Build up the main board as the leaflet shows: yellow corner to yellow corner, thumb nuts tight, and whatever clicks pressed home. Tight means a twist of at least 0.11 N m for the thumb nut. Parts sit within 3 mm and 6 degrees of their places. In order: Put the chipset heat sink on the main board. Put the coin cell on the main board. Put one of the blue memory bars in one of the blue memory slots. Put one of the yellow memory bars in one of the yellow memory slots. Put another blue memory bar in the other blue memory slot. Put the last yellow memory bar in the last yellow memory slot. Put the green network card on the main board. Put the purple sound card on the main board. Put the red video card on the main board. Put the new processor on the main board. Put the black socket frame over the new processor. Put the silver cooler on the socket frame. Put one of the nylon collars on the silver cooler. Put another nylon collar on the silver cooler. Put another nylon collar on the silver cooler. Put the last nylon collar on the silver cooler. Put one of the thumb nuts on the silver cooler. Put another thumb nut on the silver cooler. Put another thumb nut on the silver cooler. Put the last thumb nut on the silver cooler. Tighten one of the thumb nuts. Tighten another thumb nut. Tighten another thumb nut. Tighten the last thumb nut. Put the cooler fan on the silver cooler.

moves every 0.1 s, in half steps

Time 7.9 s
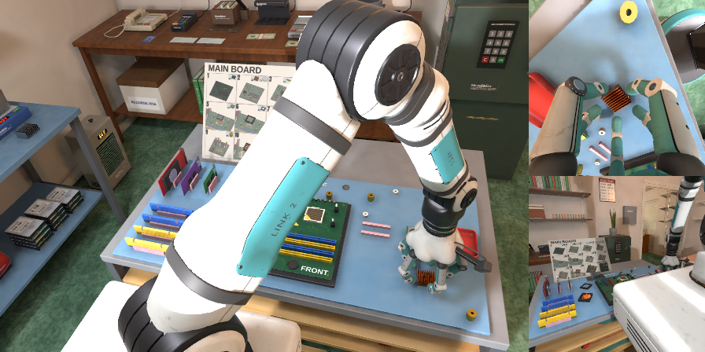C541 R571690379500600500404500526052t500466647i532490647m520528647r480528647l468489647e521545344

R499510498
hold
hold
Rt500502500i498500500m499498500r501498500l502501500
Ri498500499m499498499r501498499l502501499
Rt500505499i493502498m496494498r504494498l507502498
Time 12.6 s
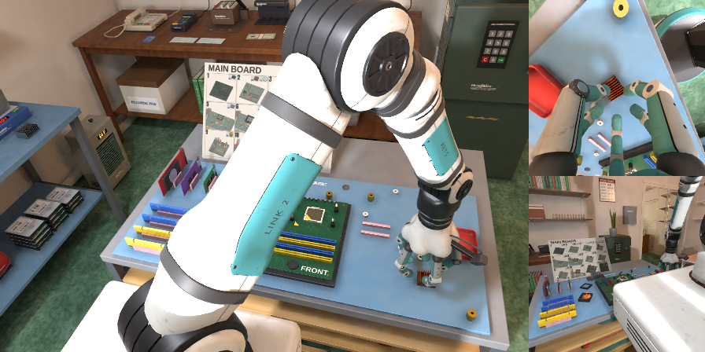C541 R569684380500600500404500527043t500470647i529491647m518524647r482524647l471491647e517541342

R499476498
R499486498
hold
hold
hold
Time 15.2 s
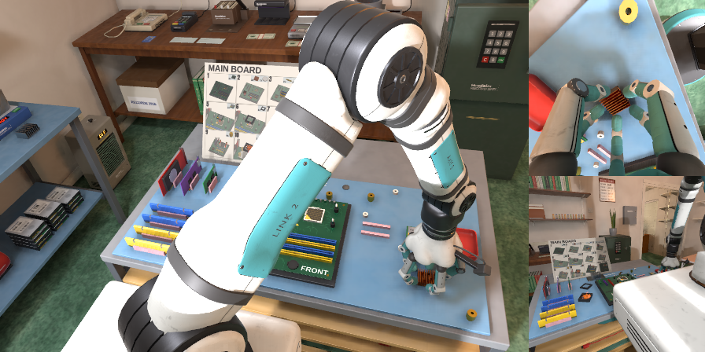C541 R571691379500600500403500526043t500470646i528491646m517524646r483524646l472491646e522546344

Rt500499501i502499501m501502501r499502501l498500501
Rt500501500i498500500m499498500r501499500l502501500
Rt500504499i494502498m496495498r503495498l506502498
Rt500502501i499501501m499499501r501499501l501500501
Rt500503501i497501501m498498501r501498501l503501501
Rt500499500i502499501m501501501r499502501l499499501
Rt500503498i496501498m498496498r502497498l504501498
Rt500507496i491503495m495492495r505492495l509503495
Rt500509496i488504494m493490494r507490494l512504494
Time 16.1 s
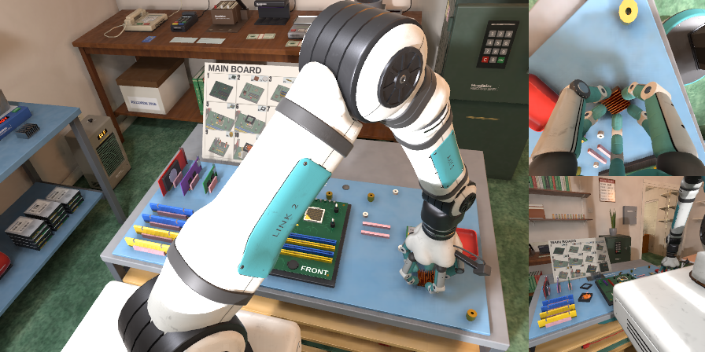C541 R571691379500600500403500526035t500473646i523492645m514521645r486521644l476492645e522546344

Ri490503495m494491495r506492496
R499494498r504493497
R499482498m498493497r501494498l510502496
R492470499
R465464506i492503497m497494497r502494498l509502496
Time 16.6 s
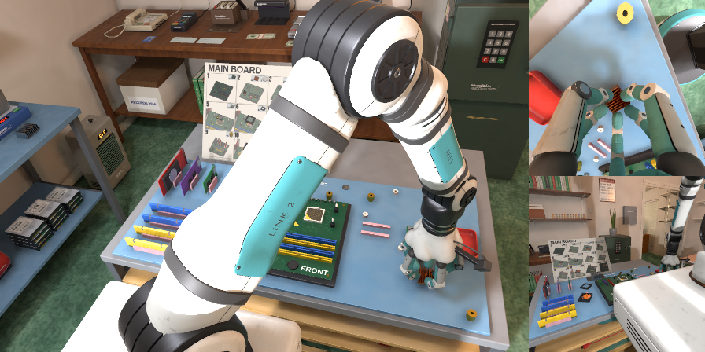C541 R570687379500600500403500526027t500477644i521493644m511517643r488518643l478493645e520544343

R436462514
R414472521
R403482523500502500500t500501500i496502498m500497499r500498499l505502498
R397488525
R394490525t500502499i494502497m499496498r501497498l506502497
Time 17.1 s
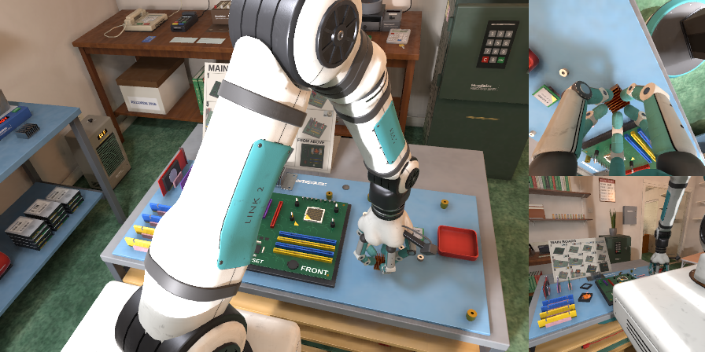C541 R545681386501600500404501527027t500477644i521493644m510517643r489517643l478493645e506535344

R396492526t500503499r501496498l507502497
R398490527501502502500t500504498i492503496m498495498r502495498l508503496
R400488526m498494497r503495497l509503495
R400488523
R400490523500502503500l509503496
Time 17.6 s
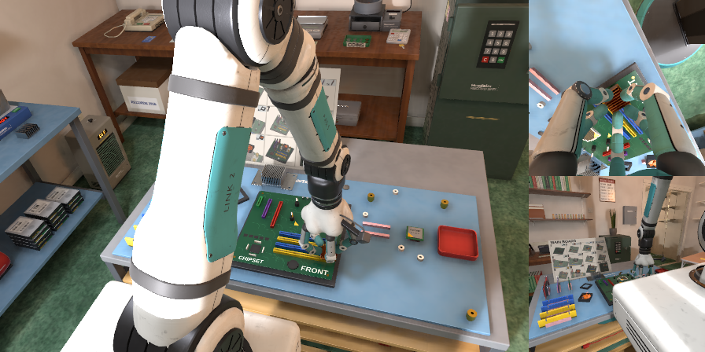C541 R517679393501600500404501528026t500477644i521493645m511517643r489517643l478493645e491530346

R399490524
R398492522
R399492521
R402492522501502502500
R405496522
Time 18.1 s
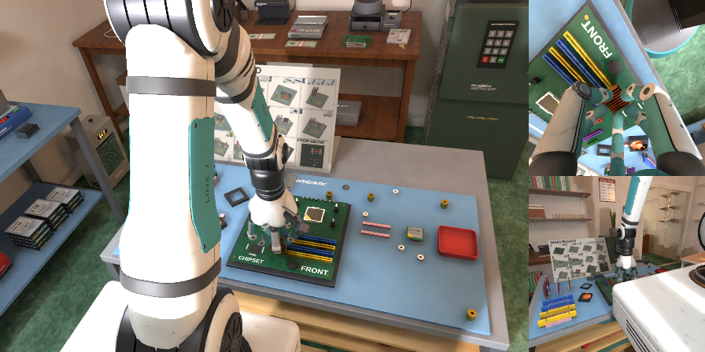C541 R489677400501600500404501529026t500477644i521493644m511517643r489517643l478493645e478528347

R418504520
R436512517
R463520510
R485522503
R497514500
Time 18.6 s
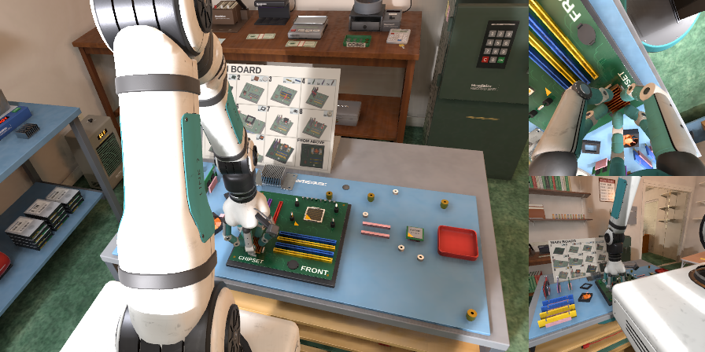C541 R477682403500600500404500529026t500477644i521493644m511517643r489517643l478493645e472530352

hold
hold
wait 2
R503498498
hold
R503498498
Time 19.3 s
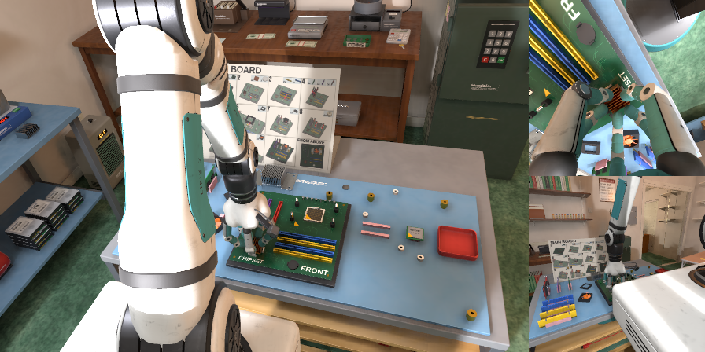C541 R477682404500600500404500529026t500477644i521493644m511517643r489517643l478493645e472530353

R503498498
hold
hold
R502500499499502496500
R501500502499504491500
R501502502500502493500
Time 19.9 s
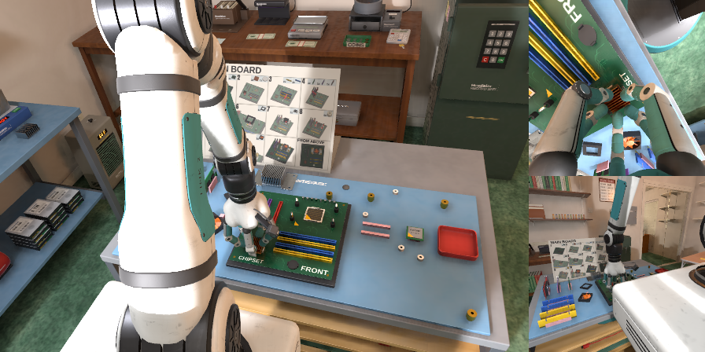C541 R477682404503600500405503531026t500477644i521493644m511517643r489517643l478493645e472531354

R500504497
R500504497
R500506497
R502506499
R500506497
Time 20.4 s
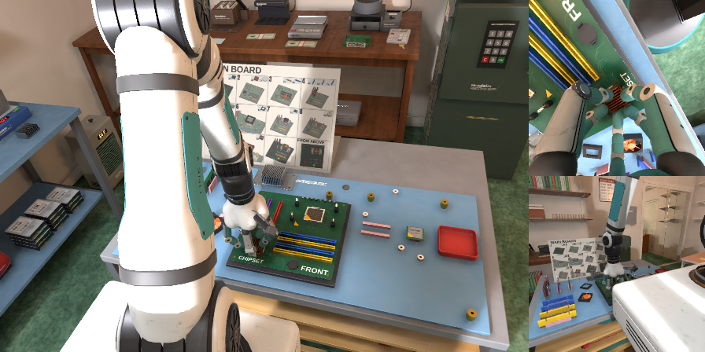C541 R477683404505600500405505531026t500477644i521493644m510517643r489518643l478493645e471532355

R500508497
R500510497
hold
hold
R502504499
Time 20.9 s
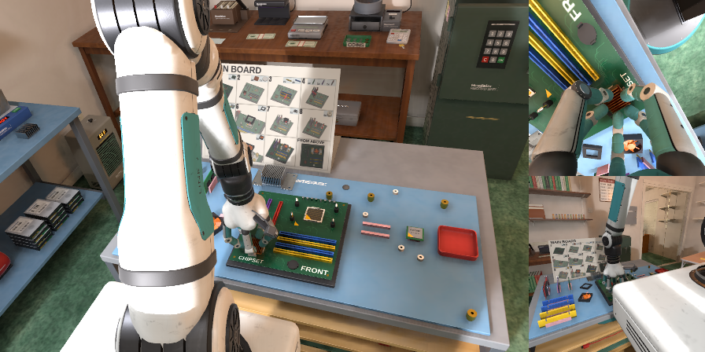C541 R477683404505600500405505531026t500477644i521493644m511517643r490518643l478494645e471532355

R502498499
R502494499
R500490497
R502490496t500501500i496501499m500497500r499498500l505501498
hold
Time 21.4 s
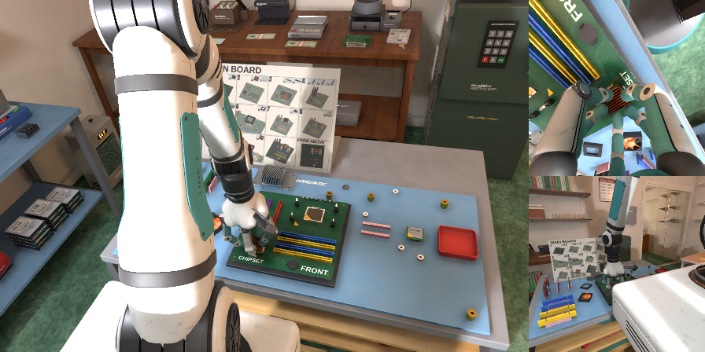C541 R477682404505600500405504531026t500477644i521493645m510517644r489518643l478493645e471531354

Ri496501498m500497499
Rr500498499
R499498498i495502497
R496498498499500498500t500502499r500497499l506502497
R494500499500502497500
